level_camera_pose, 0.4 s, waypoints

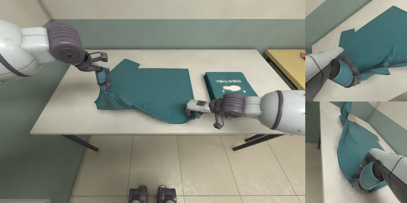R 219 616 309, -2 100 2, -76 -2 65, 0, tips 19 43 154, 26 62 154, 6 65 155. L -224 429 355, 0 94 -34, -1 -34 -94, 0, tips 21 -47 154, 29 -65 155, 6 -61 155. Base. Head 0 56. Camera 1438, 0 83 56, 100 0 0
R555654327498600502424498565000t500500500i500500500m500500500 L444607339500594466499466406000t500500500i500500500m500500500 B500500500 E500500

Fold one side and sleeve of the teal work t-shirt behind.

R555652329499600501428499569000t506533488i503482493m500491495 Lt503469488i499521491m501509495 E501500
